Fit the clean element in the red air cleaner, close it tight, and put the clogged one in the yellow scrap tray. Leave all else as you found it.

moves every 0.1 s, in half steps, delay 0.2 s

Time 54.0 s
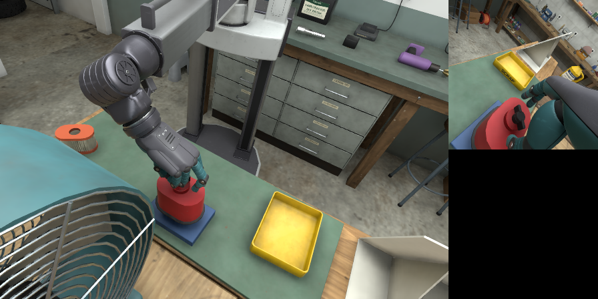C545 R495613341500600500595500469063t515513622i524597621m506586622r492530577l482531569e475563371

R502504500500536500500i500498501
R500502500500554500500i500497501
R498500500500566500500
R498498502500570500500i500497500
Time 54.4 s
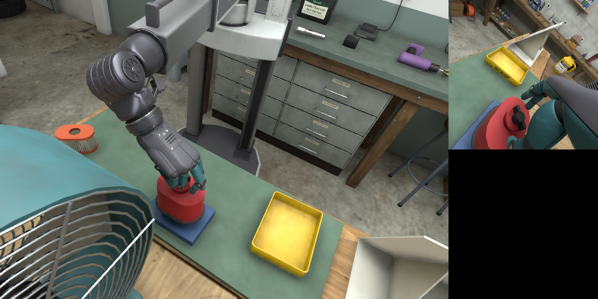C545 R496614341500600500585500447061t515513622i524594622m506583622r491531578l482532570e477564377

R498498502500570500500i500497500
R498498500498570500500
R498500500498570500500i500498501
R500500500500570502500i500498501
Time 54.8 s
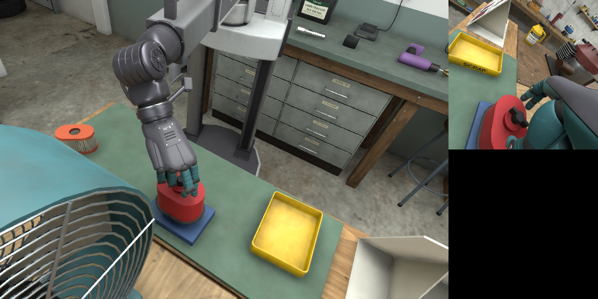C545 R496613341501600501548500412059t515513622i524590622m506583622r491531578l482532570e485564388

R500500500500570502500i500497501
R500500500500570502500i500497500
R498500500500570500500i500497500
R498500498500570502500i500497500
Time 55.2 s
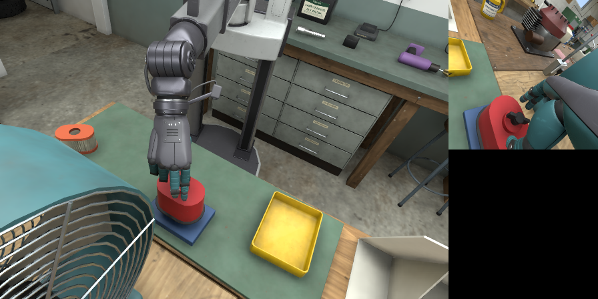C545 R496614341501600501500501400057t515513622i524587623m506583622r491531578l482532570e496564393

R498500498500570502500i500497500
R500500500500570502500i500497500
R500500500500570502500
R498500498502570502500
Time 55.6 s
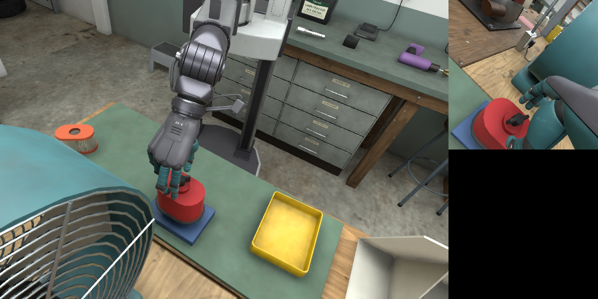C545 R496614341501600500452500413055t515513622i524584623m506583622r491531578l482532570e508564392

R496500497502570502500
R498500498502570502500
R498500500500570500500
R498500500500570500500
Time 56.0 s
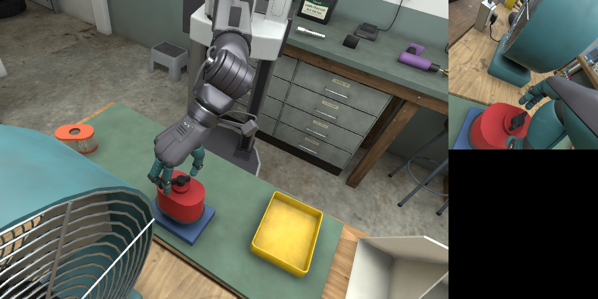C545 R496614341500600500415500447055t515513622i524583623m506583622r491531578l482532570e517564384

R498500500502570500500
R498500500504570501500
R496498499504570501500
R496498499502572500500
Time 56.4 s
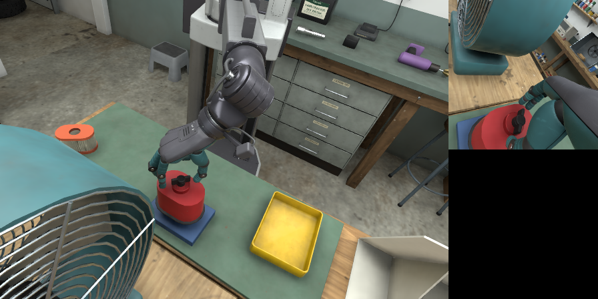C545 R496614341501600499400501494055t515513622i524583623m506583622r491531578l482532570e522564372

R498498500502572500500
R496500499502570500500
R496500499502560500500
R498500500502548498500
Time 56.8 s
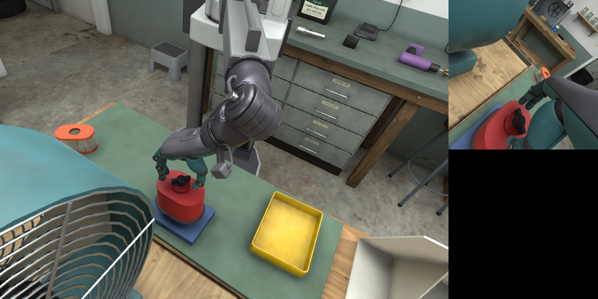C545 R496613341500600499407500538055t515513622i524583623m506583622r491531578l482532570e523564361

R500500498502536498500
R498500498502524500500
R498500500502514500500
hold
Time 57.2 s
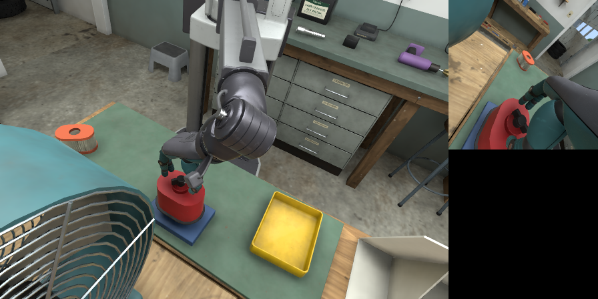C545 R496614341500600500425500566055t515513622i524583623m506583622r491531578l482532570e519564350

hold
Rt500499500
R500500500t500503500i500496500m500497500
R502500502t500504500i500495500m500495500
R502500502
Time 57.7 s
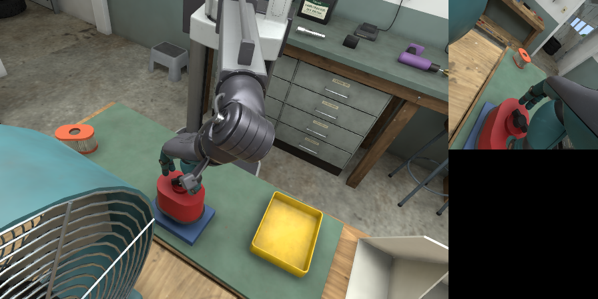C545 R496614341500600500427500568054t515513622i524582623m506583622r491531578l482532570e519564350

Rt500503500i500495500m500495500
Ri500495500m500496500
Ri500495500m500496500
Rt500502500i500494500m500496500
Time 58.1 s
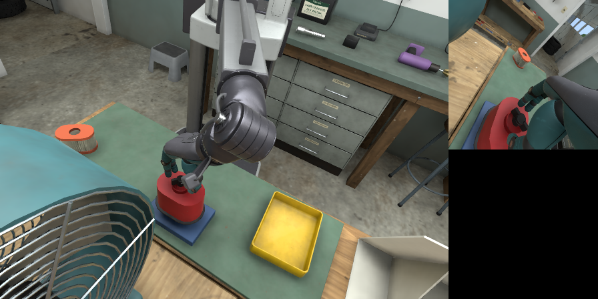C545 R497614341500600500427500568044t515517622i524576623m506576623r491531578l482532570e519564350

Rt500503500i500495500m500496500
Rt500504500i500494500m500496500
Rt500505500i500494500m500496500
Rt500505500i500494500m500496500
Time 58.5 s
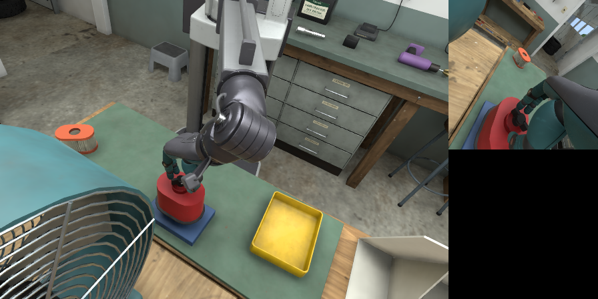C545 R497614341500600500427500568035t515520622i524569623m506572622r491531578l482532570e519564350

Rt500505500i500494500m500496501
Rt500505500i500494499m500496500
Rt500505500i500495499m500495500
Rt500505500i500499500m500495500
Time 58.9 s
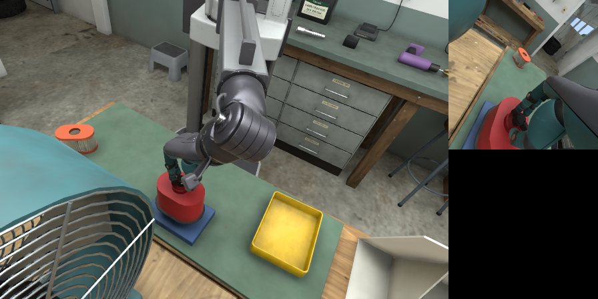C545 R497614341500600500427499568024t515525622i524562623m506567623r491531578l482532570e519564350

Rt500505500i500501500m500495500
Rt500505500m500495500
Rt500505500m500495500
Rt500505500m500495500
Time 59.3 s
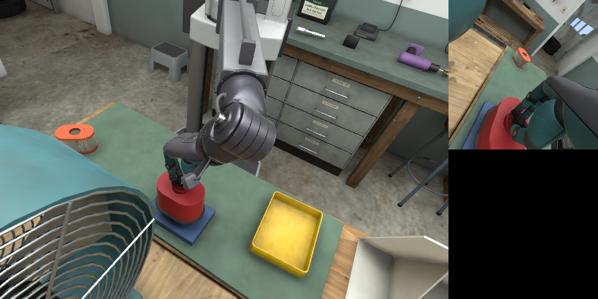C545 R497614341500600500427500568015t515531622i524563623m506561623r491531578l482532570e519564350

Rt500502499i499498499m500499499
Rt500507497i499495499m500497498r500500498l501500499
Rt501513495i499492498m500494497r501499496l501499496
Rt501516494i499491498m499492496l502499496
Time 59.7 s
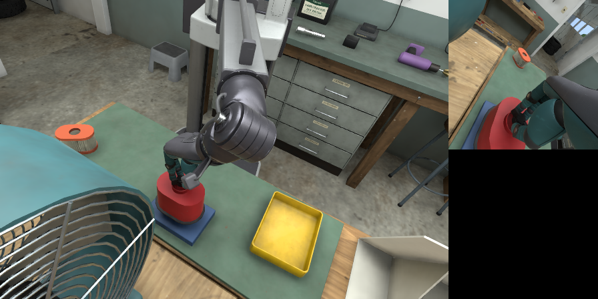C545 R497614341500600500427500568013t515533622i524562623m506559623r491531578l482532570e519564350

Rr500499496l502499496
Rr500499496l502500496
R496498499500492498500t502514495i499493498m500494498r500499496l501499496
R496498499500484498500r500499496l501499496
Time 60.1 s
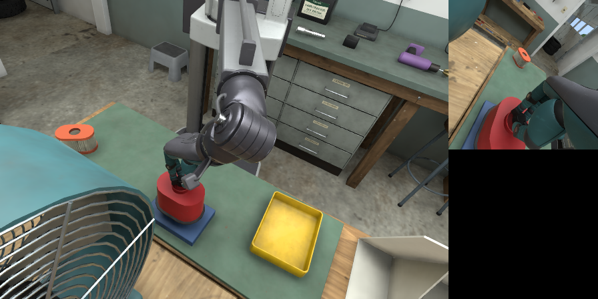C545 R497614341500600500427499568010t515534622i524561623m506558622r492530574l483531564e520564350

R498498500498474500500r500499496l500499496
R498498500498466500500
R498498502500462500500t502515494i498492498m500493497r500499496
R496498501500462500500r500499496l500501498
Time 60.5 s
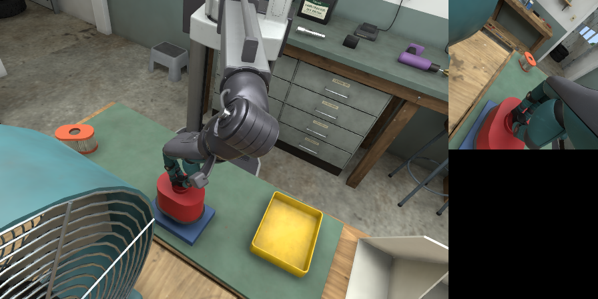C545 R497614341500600500416500555010t515534622i524561622m506558623r492529569l483530559e521564354

R496498501500462500500r500500496
R498498500498462500500t501514495i499493498m499495497
R498498500498462500500
R498498500500462500500r500500497
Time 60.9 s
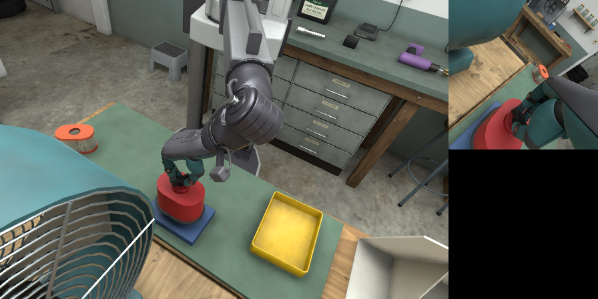C545 R497614341500600500404500530010t516534622i523561622m506557622r492528566l483531557e523564362

R498498502500464500500
R498498502498464500500
R498498502498462500500
R496496501500462500500t501515494i499491498m500494498
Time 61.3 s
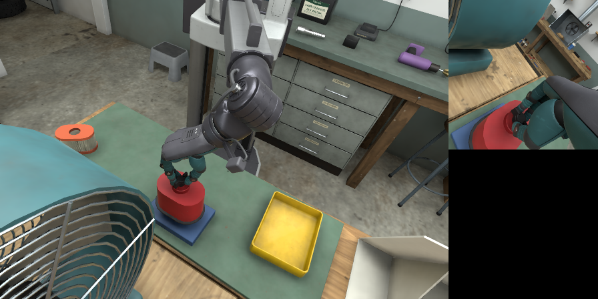C545 R497614342500600500400500503010t516534622i523561622m505557622r492528564l483531557e524564369

R496496501500462500500t500513495i499492498m500495498
R496496501500462500500t500515494i499491498m500494498
R496498501498462500500t500517493i499490498m500493497
R496498501498464500500t501519491i498489497m500492496
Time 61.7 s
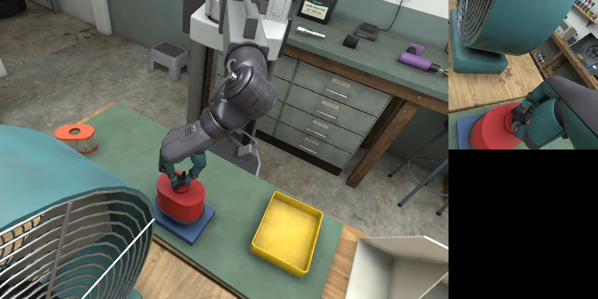C545 R497614342500600501403500475009t516534622i524561623m505557622r492528564l483531557e522564377

R496498501498464500500
R498496502500462500500t501520492
R498496502500462498500m500494497
R496498501500462498500
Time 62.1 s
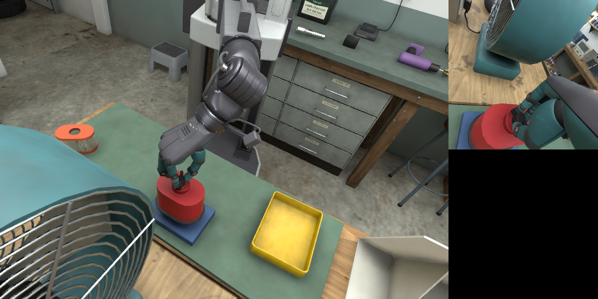C545 R497614342499600500413500450009t515535621i523560622m506556622r492528564l483531557e519564384

R496496501498462498500
R496496501498462500500
R498496502500462500500
R498496500500464500500
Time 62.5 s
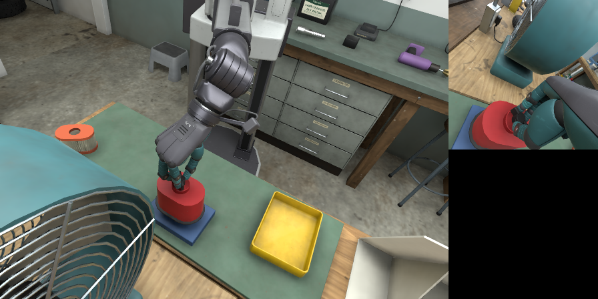C545 R496614342500600500430500428009t515535622i523561623m506557622r492528564l483531557e514564389

R496496499500464498500
R496496501500462498500
R496496501500462498500
R496494501498462500500
